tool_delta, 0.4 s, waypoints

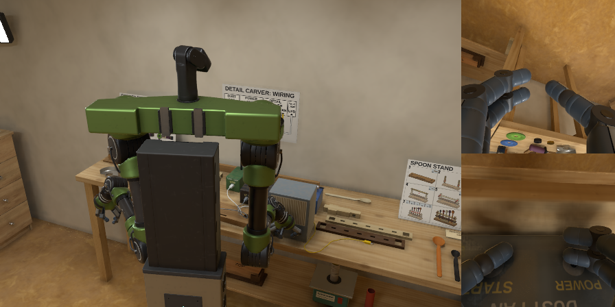R 247 1157 1602, 10 91 40, -97 0 25, 48, tips 0 -33 130, 12 31 131, -12 31 131. L -539 1042 1571, 1 95 31, -100 0 4, 15, tips 0 17 145, 12 -16 146, -12 -16 146. Base. Camera 2030, 0 42 91, 100 0 0

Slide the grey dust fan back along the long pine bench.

R486500506499499499501t500499501i500500500m500500501 L499500501500500500501t500500500i500500500m500500500 B500500500
